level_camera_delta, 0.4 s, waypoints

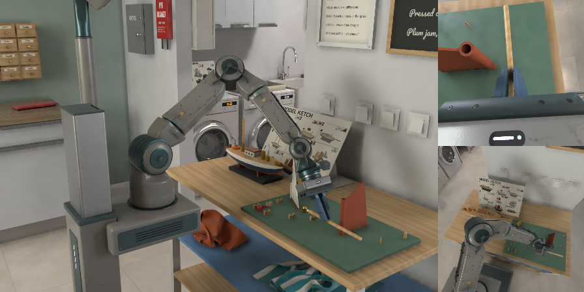R 327 598 1265, 30 83 -47, -84 0 -54, 9. Camera 671, 0 28 96, 100 0 0

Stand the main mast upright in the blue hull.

R430424620531507520491
